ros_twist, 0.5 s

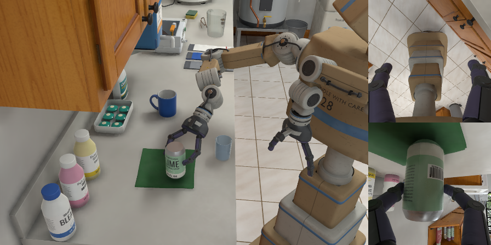R 519 -293 1006, 79 20 -57, -24 97 0, 61, tips 0 -48 146, 0 29 147. L 282 -36 1044, 0 0 -100, 0 -100 0, 126, tips 0 75 146, 0 -74 147. Camera 1045 391 1777, -51 -63 -59, -78 63 0

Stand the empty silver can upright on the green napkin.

right_twist: {linear: {x: 0.001, y: 0.001, z: -0.014}, angular: {x: 0.00, y: 0.00, z: 0.00}}
right_gripper: {position: 0.047}
right_thumb: {thumb_x: 0.000, thumb_y: 0.000, thumb_z: 0.000}
right_index: {index_x: 0.000, index_y: 0.000, index_z: 0.000}
left_twist: {linear: {x: 0.000, y: 0.000, z: 0.000}, angular: {x: 0.00, y: 0.00, z: 0.00}}
left_gripper: {position: 0.126}
left_thumb: {thumb_x: 0.000, thumb_y: 0.000, thumb_z: 0.000}
left_index: {index_x: 0.000, index_y: 0.000, index_z: 0.000}
